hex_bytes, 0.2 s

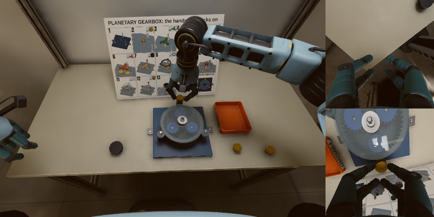R 69 439 366, 0 100 0, -98 0 18, 26, tips 19 -18 132, 19 24 132, -19 8 128, -19 -8 128. L -374 403 157, 0 100 0, 77 0 -64, 28, tips 19 22 131, 19 -23 131, -19 -22 131, -19 21 131. Base. Head -1 56. Camera 537, 0 83 56, 100 0 0

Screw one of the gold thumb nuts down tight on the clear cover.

8028458017FF806442A928007C87F58008377F780087981C80078A81C800800800800800800BF3800800800800800800800800800800800800800800800800800
